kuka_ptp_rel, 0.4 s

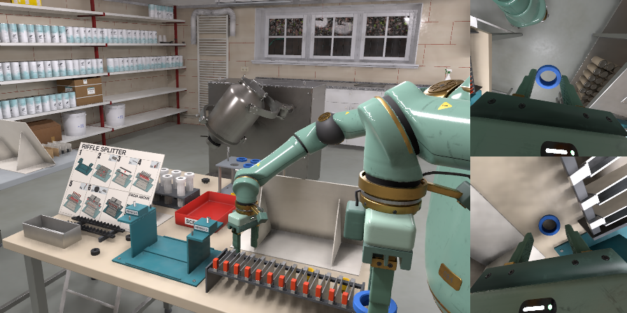R joints 65 55 -102 55 -100 63 -145, 445 -508 58, 0 0 -100, 79 61 0, 64. L joints 109 48 -102 117 134 -104 75, 388 200 373, 0 0 -100, 42 91 0, 48. Torso joints 509. Base. Camera 603 591 663, -11 -96 -27, -99 11 1

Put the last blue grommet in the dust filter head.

R: PTP_REL {A1 -4.22, A2 -4.65, A3 1.53, A4 -7.93, A5 3.04, A6 -2.46, A7 -3.22}
L: PTP_REL {A1 0.04, A2 0.02, A3 0.00, A4 0.09, A5 0.01, A6 0.00, A7 0.06}
L: GRIP(42.8)
